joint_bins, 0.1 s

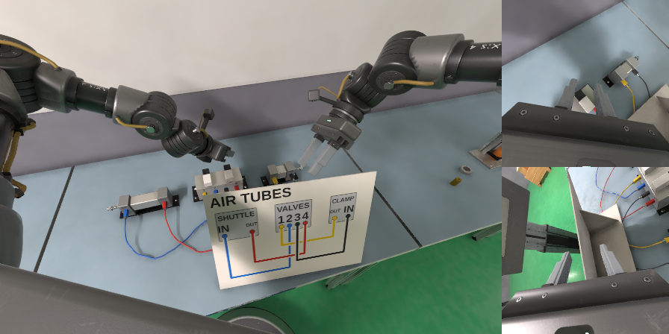R joints 111 17 -121 86 -39 65 -102, 472 -52 296, -59 44 -68, 81 32 -50, 54. L joints 101 40 -124 117 -31 -34 -50, 591 194 177, 61 -27 -74, -40 -92 0, 32. Torso joints 779. Base. Head 12 50. Camera 126 15 671, 64 13 -76, 20 -98 0

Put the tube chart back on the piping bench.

135 125 119 117 127 142 122 149 128 128 128 128 128 128 128 75 128 128 128 128 128 128
